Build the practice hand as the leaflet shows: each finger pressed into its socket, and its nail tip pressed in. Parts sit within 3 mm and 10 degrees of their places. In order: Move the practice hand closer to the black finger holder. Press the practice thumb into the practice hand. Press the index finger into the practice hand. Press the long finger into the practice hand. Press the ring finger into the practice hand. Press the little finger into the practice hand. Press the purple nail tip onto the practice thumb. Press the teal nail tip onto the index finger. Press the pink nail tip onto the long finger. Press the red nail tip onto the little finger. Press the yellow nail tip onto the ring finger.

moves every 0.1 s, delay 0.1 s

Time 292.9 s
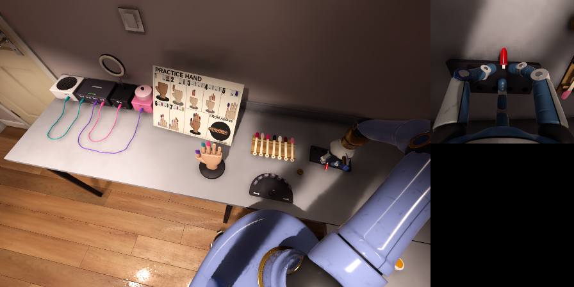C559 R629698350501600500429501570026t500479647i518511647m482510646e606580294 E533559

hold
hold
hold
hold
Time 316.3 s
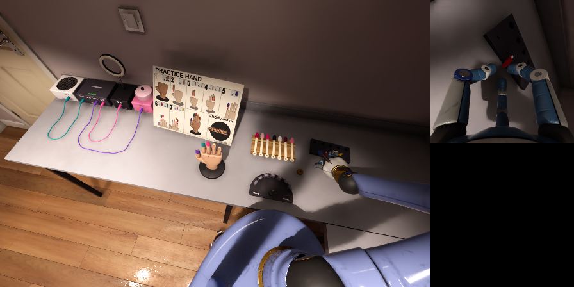C559 R627696349523571567594465505023t500480647i517510646m483510646e626585263 E533559

hold
R500500500
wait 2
R501505502500501500500
R502509505
R502508507500501500500
R502504507
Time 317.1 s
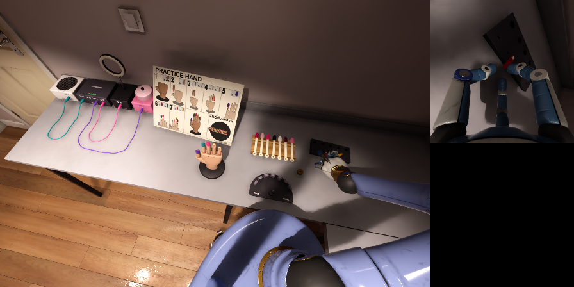C559 R627699350523571567594465505023t500480647i517510646m483510646e626587264 E533559

R503501507
R502500506
R502500506
R502500505
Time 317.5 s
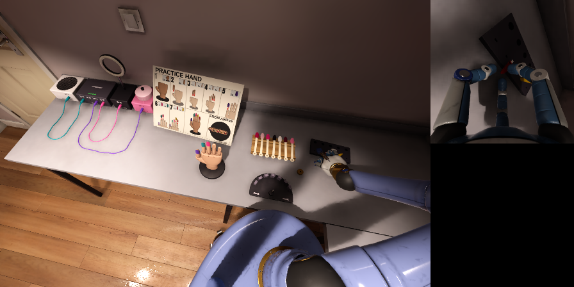C559 R628700353523571567594465504023t500480647i517510646m483510646e626588267 E533559

R501500503
hold
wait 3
Rt500505500i496498500m503498500
hold
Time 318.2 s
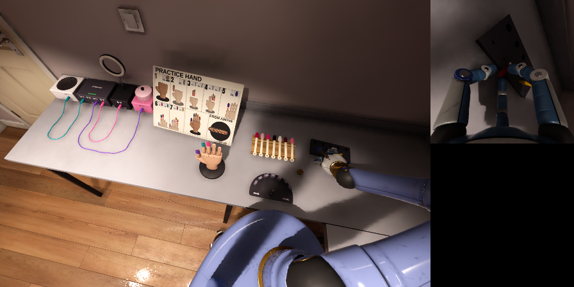C559 R629700355524571567594465504023t500480647i517510646m483510646e626589268 E533559

Rt500505500i496498500m504498500
Rt500505500i496498500m504498500
Rt500505500i496498500m504498500
Rt500505500i496498500m504498500
